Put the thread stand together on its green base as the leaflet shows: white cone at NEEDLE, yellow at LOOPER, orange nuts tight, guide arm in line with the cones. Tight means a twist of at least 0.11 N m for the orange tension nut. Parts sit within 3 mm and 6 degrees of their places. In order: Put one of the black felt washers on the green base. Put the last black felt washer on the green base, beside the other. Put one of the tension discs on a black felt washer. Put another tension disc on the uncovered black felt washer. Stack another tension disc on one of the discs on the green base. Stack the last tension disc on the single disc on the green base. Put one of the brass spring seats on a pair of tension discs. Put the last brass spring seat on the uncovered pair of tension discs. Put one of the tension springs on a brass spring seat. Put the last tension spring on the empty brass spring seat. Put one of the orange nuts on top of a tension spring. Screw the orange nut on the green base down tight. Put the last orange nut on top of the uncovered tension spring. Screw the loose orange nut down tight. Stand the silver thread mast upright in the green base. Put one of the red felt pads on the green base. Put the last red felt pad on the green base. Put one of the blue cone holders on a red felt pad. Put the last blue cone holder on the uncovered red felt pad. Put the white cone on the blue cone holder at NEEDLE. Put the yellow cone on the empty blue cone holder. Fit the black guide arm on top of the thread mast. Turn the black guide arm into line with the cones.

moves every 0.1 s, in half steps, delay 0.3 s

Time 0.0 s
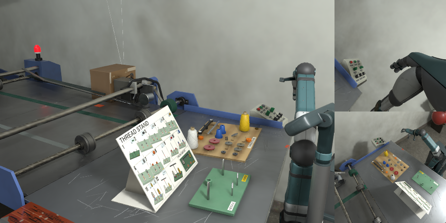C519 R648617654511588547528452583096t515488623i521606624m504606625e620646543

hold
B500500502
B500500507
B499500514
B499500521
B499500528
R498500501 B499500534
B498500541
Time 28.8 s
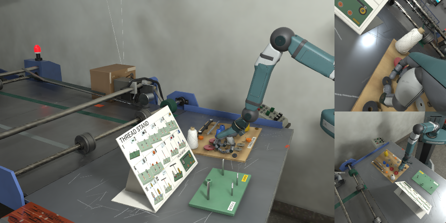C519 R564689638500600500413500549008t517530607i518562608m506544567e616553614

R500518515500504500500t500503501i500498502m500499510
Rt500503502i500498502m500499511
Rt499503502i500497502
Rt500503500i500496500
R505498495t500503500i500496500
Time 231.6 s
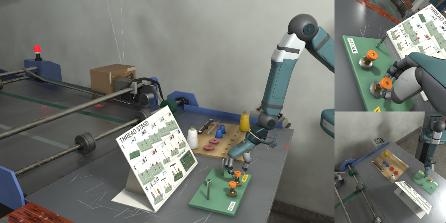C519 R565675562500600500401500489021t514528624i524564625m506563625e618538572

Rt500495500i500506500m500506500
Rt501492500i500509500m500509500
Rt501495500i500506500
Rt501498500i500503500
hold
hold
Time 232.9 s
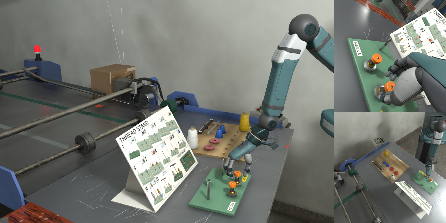C519 R566675557500600500401500484038t514521624i524573625m506573625e619538569

R484502550499512498500m499495499
R472500528i499494499m500498500
R466500496500498500500
R471500468500492500500i500499500
R484500446500488500500
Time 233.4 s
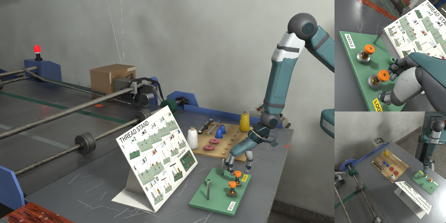C519 R567675567500600500400500493039t514521624i524575626m506573625e619538574

R501500440500486500500
R516498452501488502500t504503500
R528500472t504506500
R535500505500500500500t502503500
R532500535500508500500t500501500
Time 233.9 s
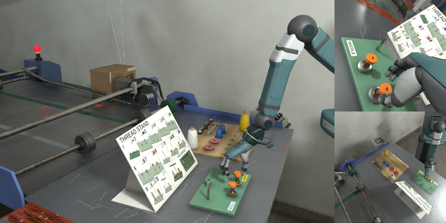C519 R563675559500600500401501486041t512516625i524573625m507572625e618539570

R516500554500514500500
R501502560499516498500
R485502552499512498500
R473500532500508500500
R468500496500500500500
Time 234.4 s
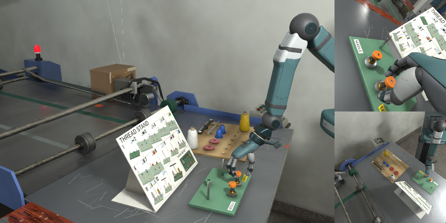C519 R568675561499600500401499488039t515521625i524574626m507577626e619537571

R471500466500492500500
R484500446500486500500
R501500440500484500500
R516498452501488502500
R528500472t503505500
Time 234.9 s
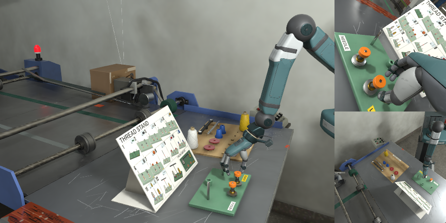C519 R562675565500600500400500491036t515521625i524573626m507573625e618539573

R535500505500502500500
R529500534500508500500
R516500554500512500500
R502502562499516498500t500499500
R486502551499514498500
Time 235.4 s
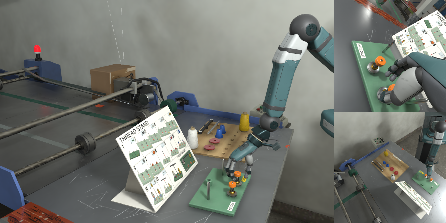C519 R567675556500600500401500484037t515521625i524573626m507573625e619538569

R473500530
R466500496500498500500
R469500467500492500500
R484500446500486500500
R503500441500484500500
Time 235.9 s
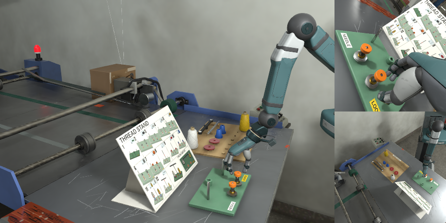C519 R566675568500600500400500494037t515521625i524573626m507573625e618538575

R516498452501488502500t503504500
R528500472t503506499
R535500505500502500500t501503500
R532500535500508500500t500501500
R516500554500514500500t500499500
